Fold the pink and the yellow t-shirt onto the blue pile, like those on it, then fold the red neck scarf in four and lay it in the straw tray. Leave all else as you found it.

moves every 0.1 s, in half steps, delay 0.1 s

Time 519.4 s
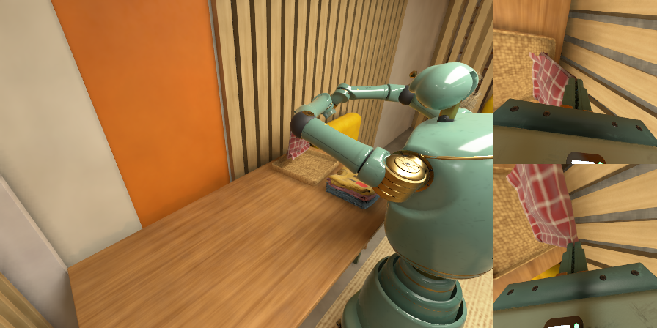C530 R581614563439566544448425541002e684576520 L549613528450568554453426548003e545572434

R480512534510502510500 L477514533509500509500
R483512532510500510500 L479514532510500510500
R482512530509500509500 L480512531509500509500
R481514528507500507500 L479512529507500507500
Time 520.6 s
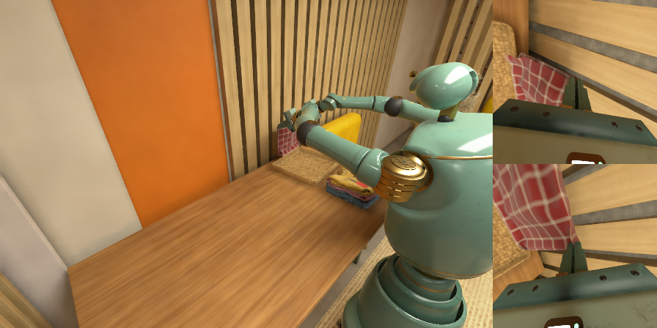C530 R567617584429546553463411527002e670588518 L535617548440549563466413535003e552584443

R483516522507502507500 L482514520507500507500e514510510
R484514519507500507500 L482516520507500507500e516506508
R486516518507500507500 L484514519507500507500e516510508
R487516516507500507500 L487514516506500505500e516510508
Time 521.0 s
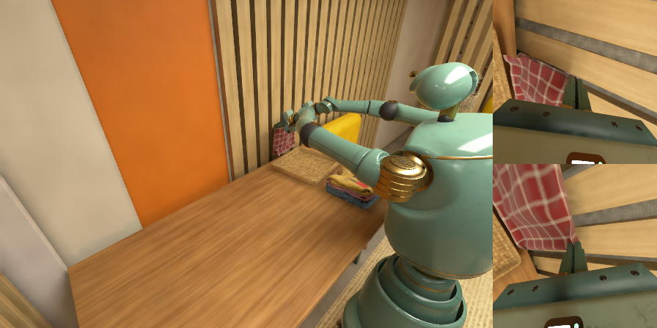C530 R562619589427539556468408523002e662593515 L530618554438542566471409530003e557588446

R491512509 L491512509503500505500e510504503
hold
R502506499
hold
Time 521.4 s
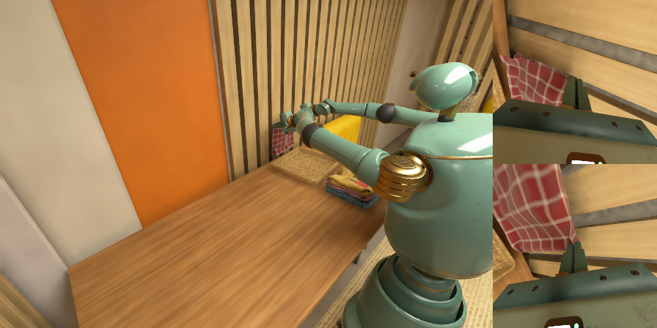C530 R561619590426537557470407521002e660594513 L529619555437539567473408529003e558588447

hold
hold
hold
hold
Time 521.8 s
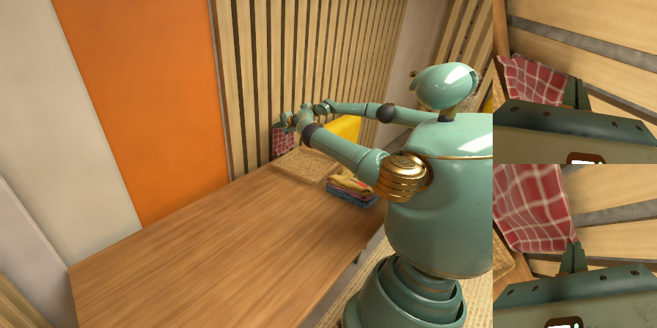C530 R561619590426537556470407521002e660594513 L529619555437539567473408529003e558588447

hold
hold
hold
hold
hold
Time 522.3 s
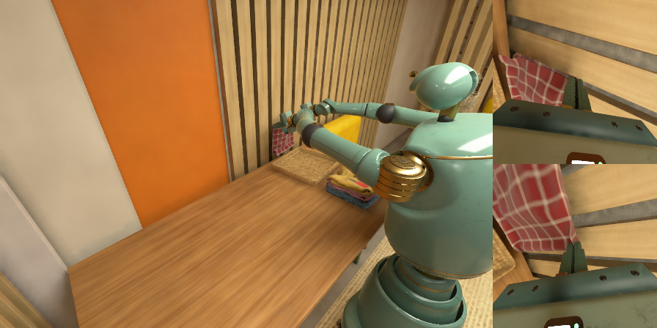C530 R561619591426537556470407521002e660594513 L529619555437539567473408529003e558588447

hold
hold
hold
R498526501 L500524500
R498542501 L499540498
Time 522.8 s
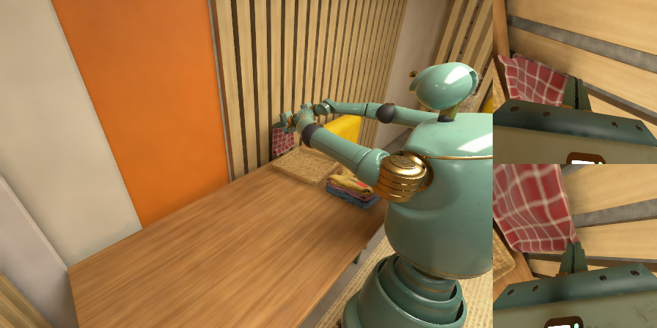C530 R561619591426537556470407521002e660594514 L529619555437539567473408529003e558588447

R496548501 L499546498502500499500
R497542500501500502500 L500542500
R499538498 L502538499
R502536499 L503534498
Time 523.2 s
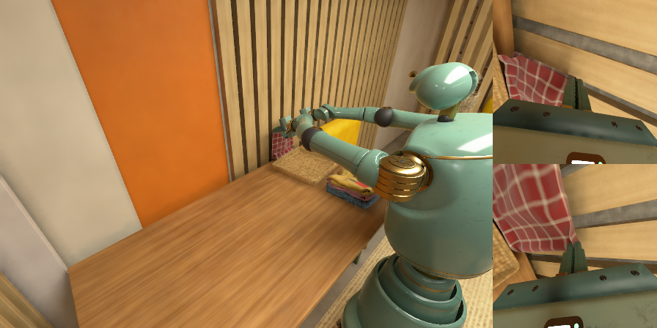C530 R560628591426536557470407521002e658600512 L529627555437539567472408528003e559594447

R500532497 L500530497
R500526497 L500526497
R503518493498500497500 L505520494498500497500
R507514490495500496500 L512516489497500495500
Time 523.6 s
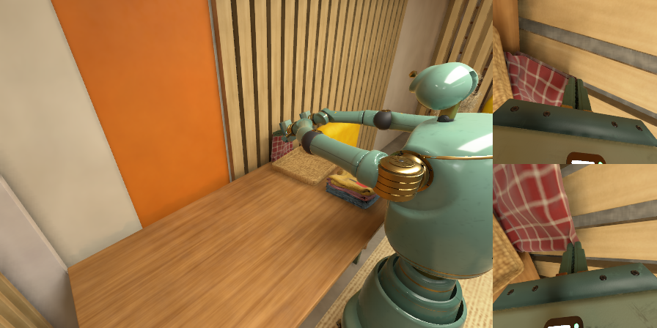C530 R560632591426536557470407521002e657601511 L529631555437539567472408528003e559595447

R516512484494500495500 L517514483494500495500
R524514478494500495500 L522514479494500495500
R528514473494500495500 L526512474494500495500
R530514469495500493500 L526512471494500495500
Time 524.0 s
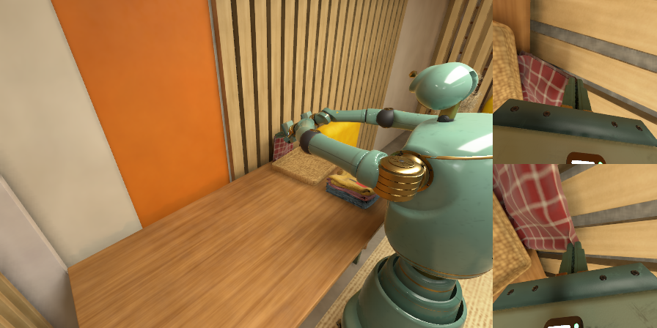C530 R563634588428541555467409525002e663600515 L532633552439544565469410532003e556594446

R530514469495500493500 L526512471495500493500
R528516470494500495500 L526516474495500493500
R526520474491498491500 L525518477491500491500
R524522475489498488500 L524520475487500489500
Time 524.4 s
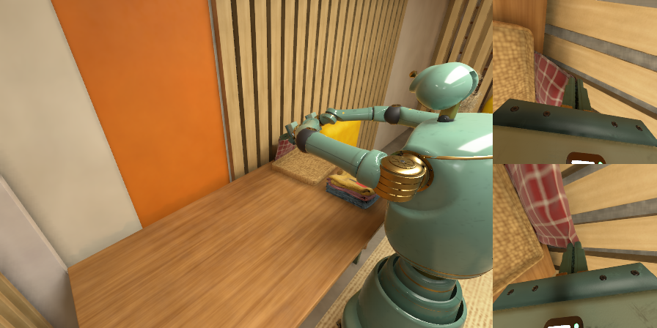C530 R571636581430548553462412529002e675597520 L539635545442551563464414536003e552590443

R523522477487500489500 L524522475489500488500
R524526475486500488500 L527526476489500488500e498486497
R526530474488500486500 L526528474486500488500e497488495
R524528475489500488500 L524528475486500488500
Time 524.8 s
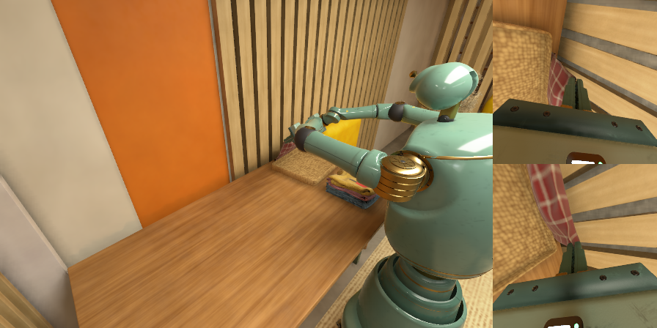C530 R576640575435559548454419536002e679595521 L545638540447561558457421543003e550588442

R524528475489500488500 L521532475489500488500
R524530475489500488500 L524532475490500490500
R524534475487500489500 L526534474490500490500
R524536475487500489500 L526536474489500488500
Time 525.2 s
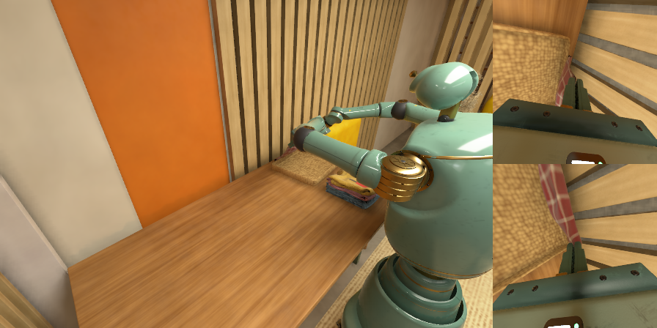C530 R581644570440567544448425542002e681593521 L549642535452569554451428549003e549589441

R524536475490500490500 L524536475489500488500
R523536477490500490500 L524536475489500488500
R523538477489500488500 L526536474490500490500
R524538475489500488500 L526536474489500491500
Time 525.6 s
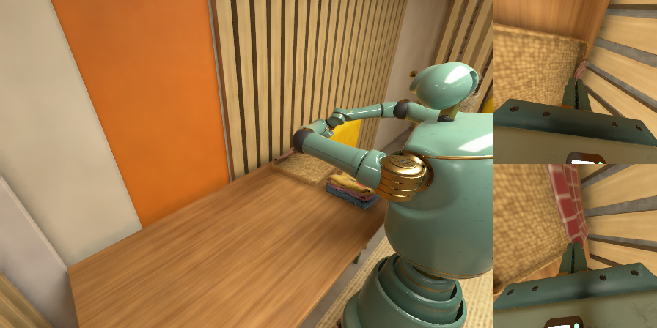C530 R587650565445575538443433548002e683593522 L555649530458577548445437555003e548590440

R526538474489500488500 L526540474487500489500
R526540474489500488500 L526542474489500488500
R524540475489500488500 L524540475489500488500
R524538475489500491500 L523538477490500490500
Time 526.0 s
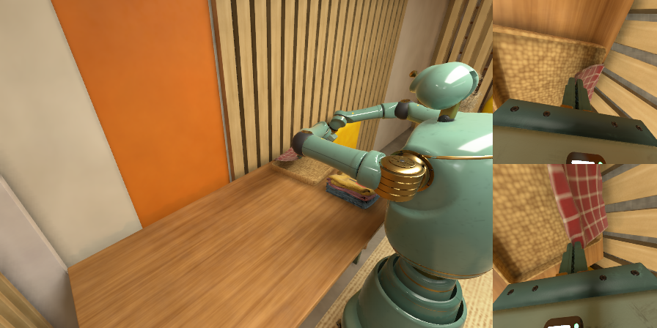C530 R593658559453583531436444553002e685594522 L562657523466585540440447560003e548594440

R523538477489500491500 L523538477490500490500
R524540478490500490500 L524538478490500490500
R521538481490500490500 L521536481490500490500
R521536481490500490500 L521536481490500490500
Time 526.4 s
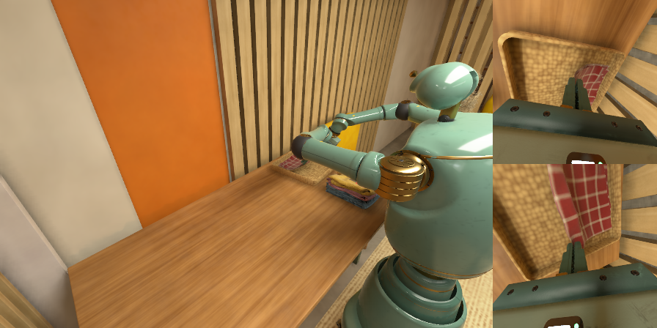C530 R598665554460588524433453557002e686596522 L567663519473590534436457564003e548597440

R521536481490500490500 L519536482490500490500
R519536482491500491500 L517534483490500490500
R511526487495500493500 L512524489
R504514495498500497500
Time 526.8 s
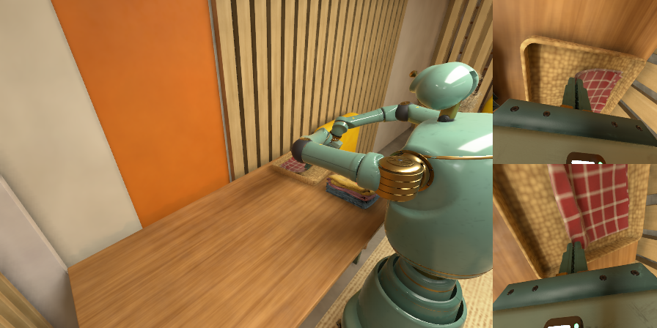C530 R602670550465592519430461560002e686597522 L571668515479594528433465566003e548600440

hold
hold
R507518493499500498500 L504520495497500500500
R512526486497500495500 L509528489495500496500
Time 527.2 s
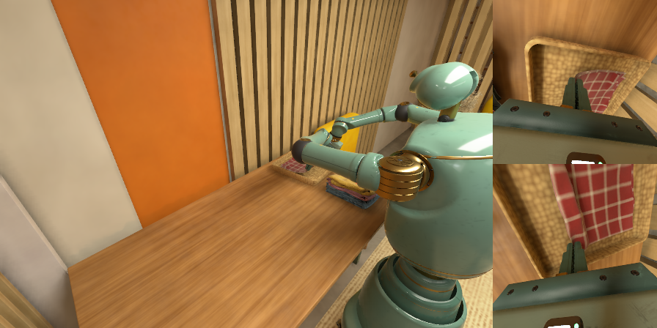C530 R603671550467593518429463560002e686597522 L571669515479594527433466566003e548600440

R515528487494500495500 L512530486495500496500
R512526486494498495500 L511530487497500495500
R511524487 L510528490497502495500
R509524489498500497500 L509524491495502496500
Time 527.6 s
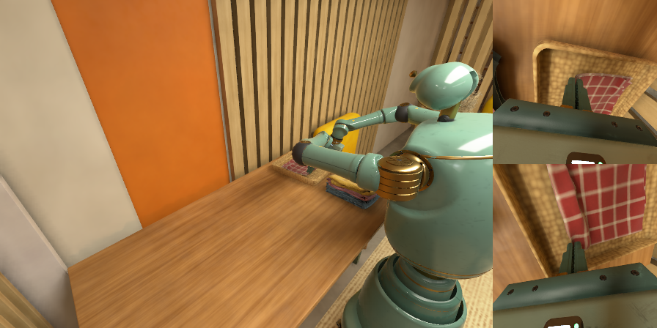C530 R606675547470594514428468561002e686598522 L573673512482595524432470567003e548603440

R507524490497500495500 L510524490496500498500
R506522491 L507522490498498497500
R504516495499500498500
hold
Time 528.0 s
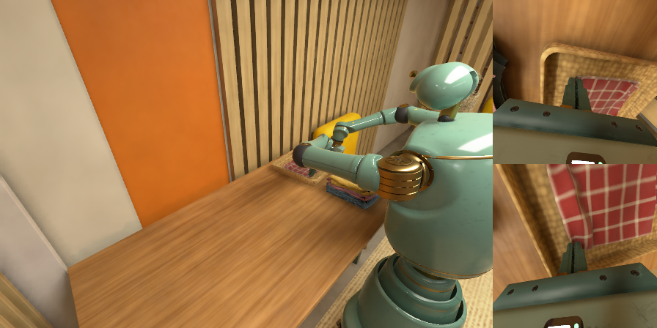C530 R607678545472595512427471562002e686599522 L575677510485597521431474568003e549605440

R502508499 L502510499
hold
R502508499500500500514 L500510500500500500514
R502508499500500500507 L500508497500502500506
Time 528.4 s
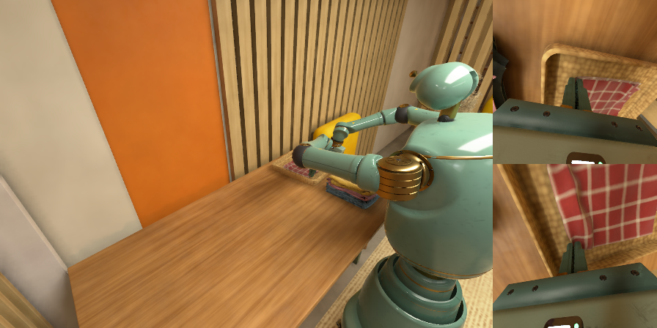C530 R608678545473595512427471562002e686599522 L575677510485597521431474568005e549605440

R503508498500500500510 L502508496
L502506496500500500508
R502508496500500500507 L502506496500498500515
R504508495 L503506498
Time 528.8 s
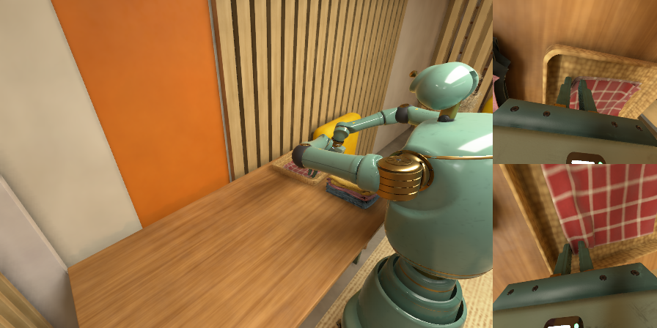C530 R608678544473595512427471562022e687599522 L576677510485597521432474568022e548605439

R505506497 L505508497
R505502497 L504504495
R507500495500500500504 L504500495500502500504
R507494495 L504494495
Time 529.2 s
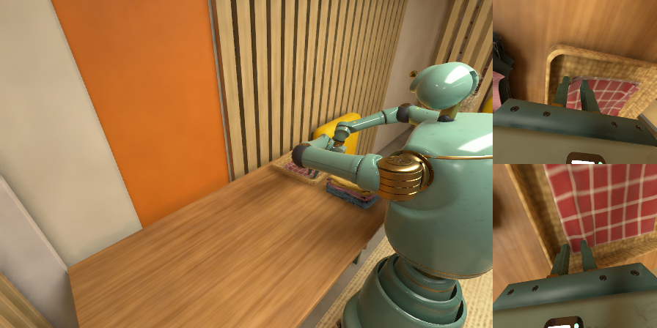C530 R609677544473595512427471562026e688599522 L576676509485597521432474568026e548605439

R505490497 L504490495e497480502
R502486496 L505486494
R502482496 L505482494
R504474495 L504474495
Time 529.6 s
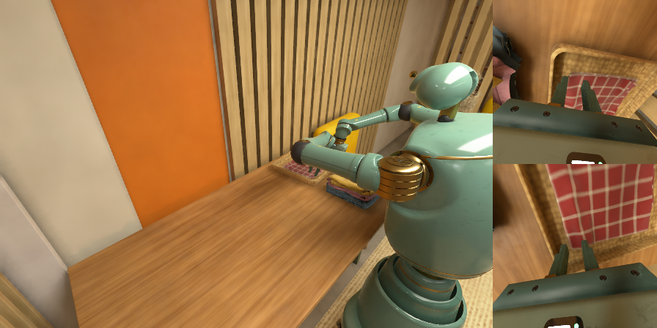C530 R610673543473595512427471562026e689596523 L577671508485597521432474569026e547601439

R504468492500500500505 L505466497500500500505
R507460493 L505458497
R508450494 L504450495
R505464497500500500497 L504464495500498500497
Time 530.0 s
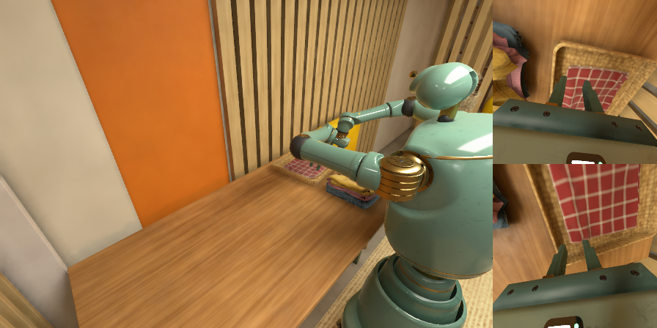C530 R611661542472595512427471562031e693589523 L578659507485597522432474569031e546593439

R500492497
hold
R500510500 L500510500
R502508499
